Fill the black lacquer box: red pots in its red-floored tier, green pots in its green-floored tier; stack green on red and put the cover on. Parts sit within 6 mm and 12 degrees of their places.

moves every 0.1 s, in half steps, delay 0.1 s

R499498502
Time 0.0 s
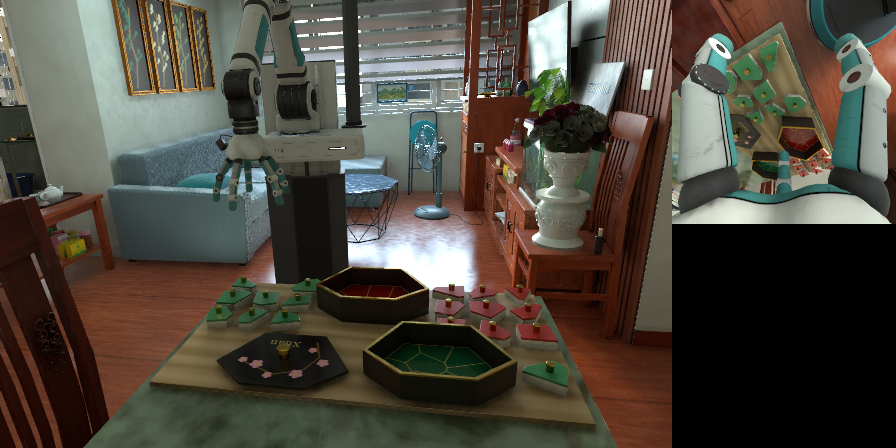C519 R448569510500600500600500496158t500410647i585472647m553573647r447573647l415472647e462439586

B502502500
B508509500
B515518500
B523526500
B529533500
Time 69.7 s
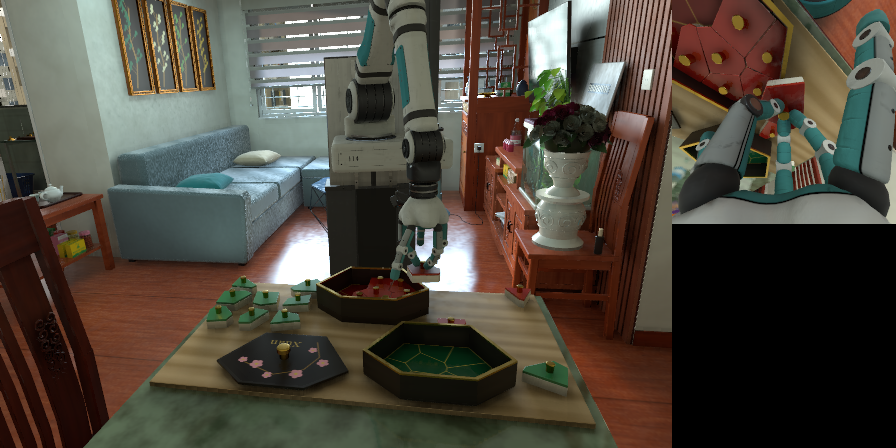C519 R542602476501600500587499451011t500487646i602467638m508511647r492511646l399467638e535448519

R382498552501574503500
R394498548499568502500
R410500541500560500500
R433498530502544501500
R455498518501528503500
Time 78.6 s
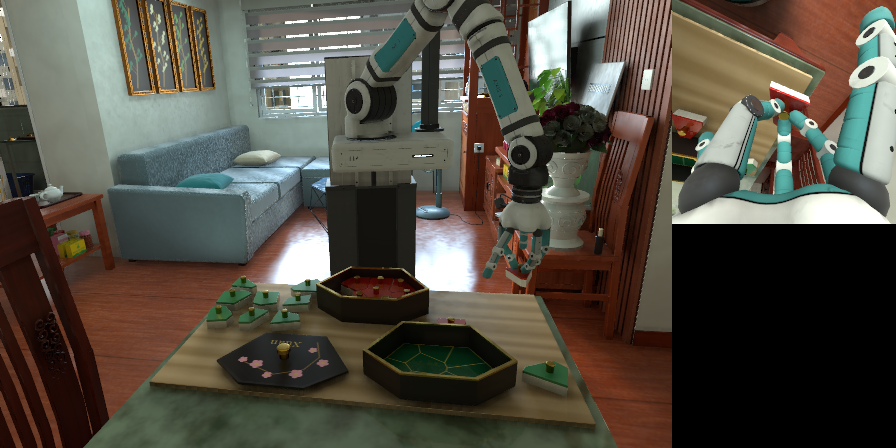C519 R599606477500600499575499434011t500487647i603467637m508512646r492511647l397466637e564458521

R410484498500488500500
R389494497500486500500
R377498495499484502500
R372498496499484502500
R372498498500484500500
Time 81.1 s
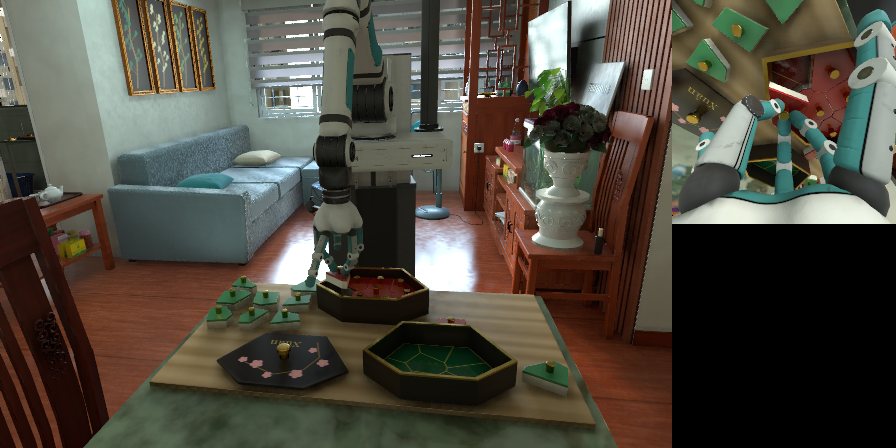C519 R499602473500600500596500473012t500487647i602467638m508512647r492512647l397466637e511449518

R500524500
R499532502
R499538502
R497538501
R501530496
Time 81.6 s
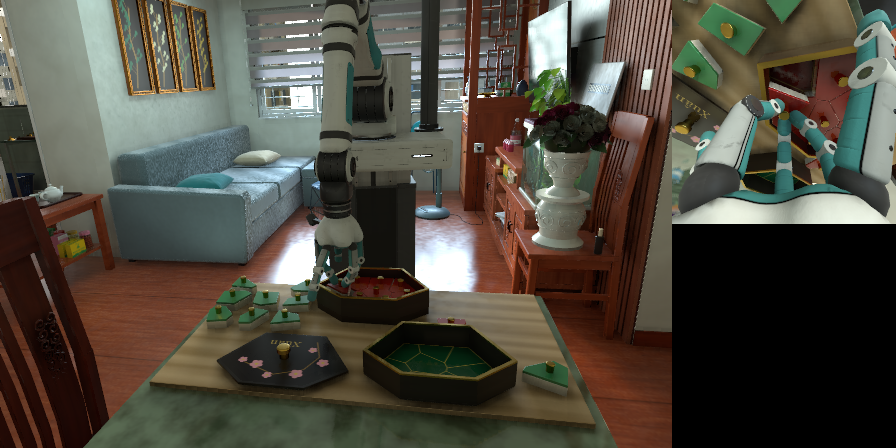C519 R499610472500600500596500473011t500487647i602467638m508512647r492511647l399467638e509454513

R504520495
R504514495
R501510496
R500508500
R499506502
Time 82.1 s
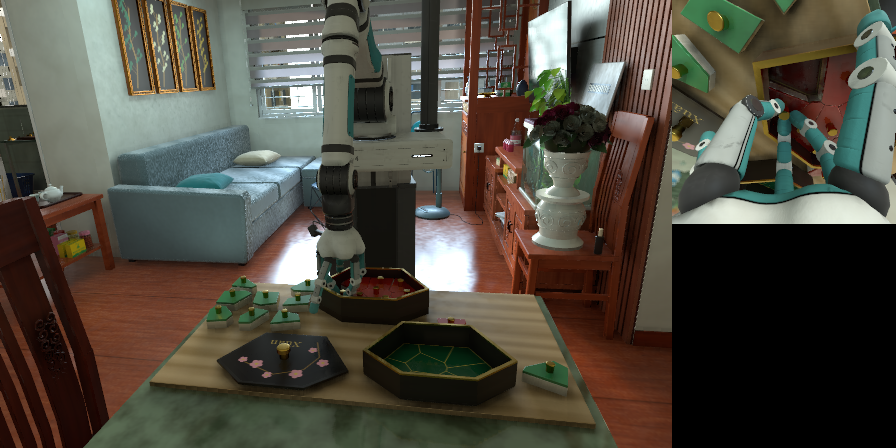C519 R500616471500600500596500473011t500487647i602467638m508512647r492511647l399467638e509458508

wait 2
Rt500502499r502498499
R499498502t500501500m499499500r501499500
Rt500499500m500501500r500501500
Rm501501500
Rt500499500r499501500
Rt500499500m501501500
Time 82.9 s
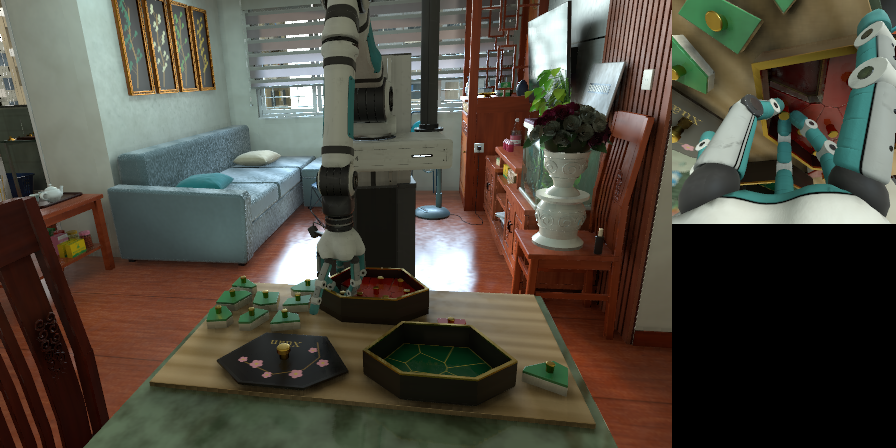C519 R500616471500600500596500473013t500486647i602467638m508513647r492512647l399467638e509459507

R497496501t500497500m502502500r498502500
R497480501m501501500
R500460500500498500500t500496500
R514442496500490500500t500498500i503499498l497499498
R530434487500478500500i507498495r500500499l493498495
R555444475500460500500t500501500i508497493l492498494
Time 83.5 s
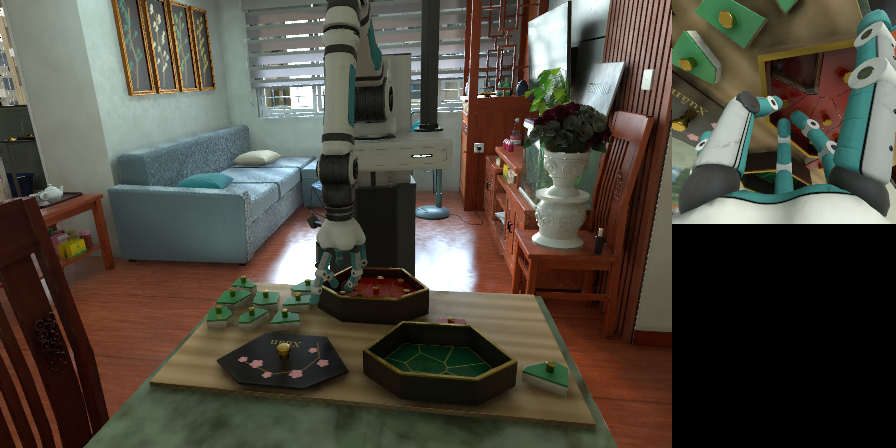C519 R501608470500600500597500476019t500483647i602467638m510514647r490514647l398467638e511453513

R576462463500446500500i507498494r500499500l492498494
R597482453500432500500i505498496
R609494447501422498500l497499497
R614498446501418498500
R614498446501418498500i500500499l499499499
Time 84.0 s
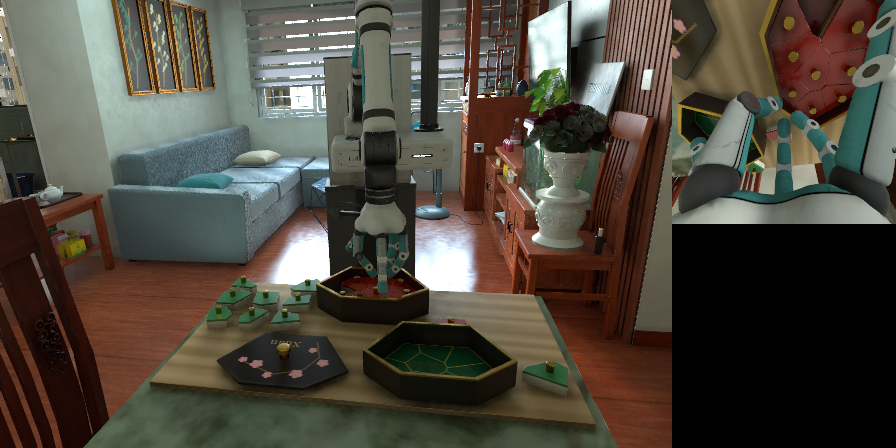C519 R523600459500600500595500531018t500483647i612464630m510514647r490514647l388464630e524451514

R604498451501424498500
R588498459499436497500i503499497
R564498469499452497500i502499498
R541498480498468499500
R523500489498484499500i504499497
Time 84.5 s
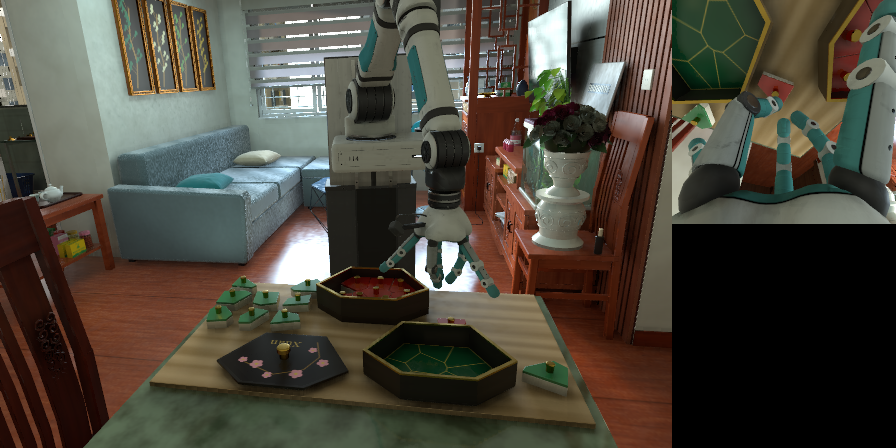C519 R550600447500600501556500583018t500483647i610464632m510514647r490513647l387463629e537457509

R512498496499492497500
Ri502499498
R497498501500500500500
R497498501
hold
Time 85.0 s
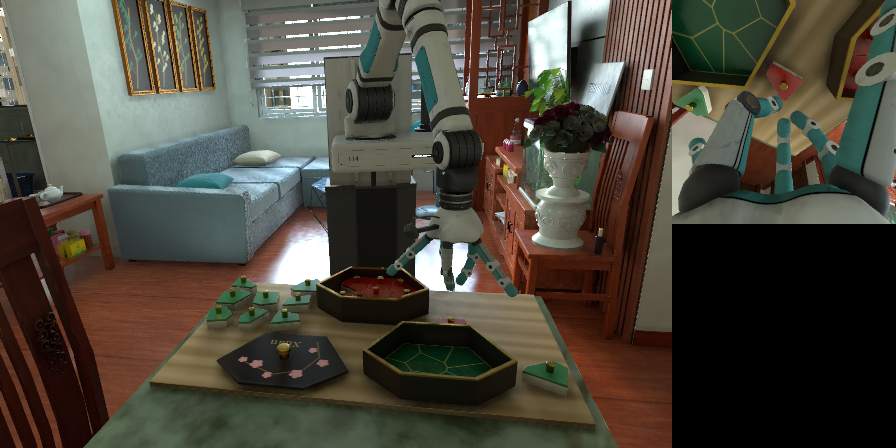C519 R554600445500600500548500587018t500483647i613463629m510514647r490513647l387463629e539458508

hold
R497520501t500499500m501500500r500501500
R497542501t500498500m501501500r499501500
R497560501
R499566502
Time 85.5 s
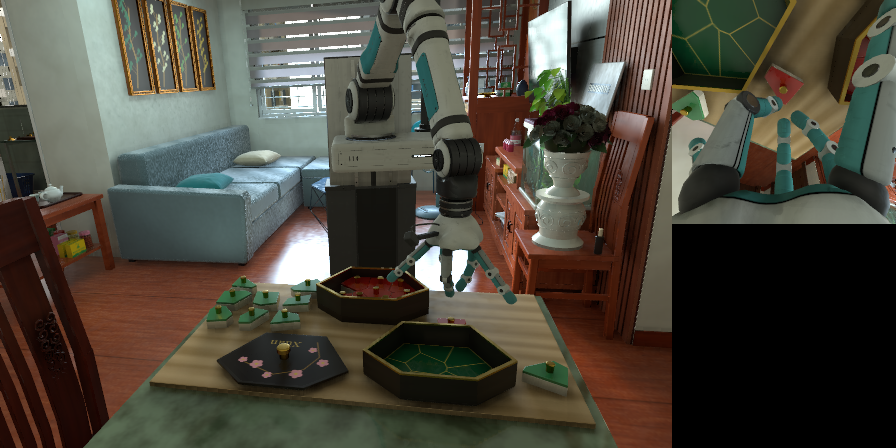C519 R554604445500600500549500587019t500483647i612463629m510514647r490514647l387463629e539461505

R499560502
R499546502
R497530503
R497516503
hold
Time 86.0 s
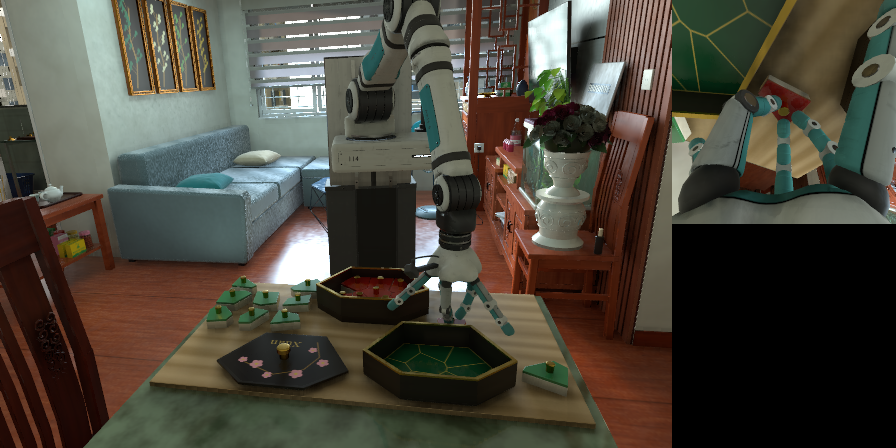C519 R554619445500600501549500587021t500482647i612463629m511515647r489514647l387463629e541471498

R499500502
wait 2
Rt500502500m499498500r502498500
R497500501t500506500m497495500r504495500
hold
Rt500506499m496495499r504495499
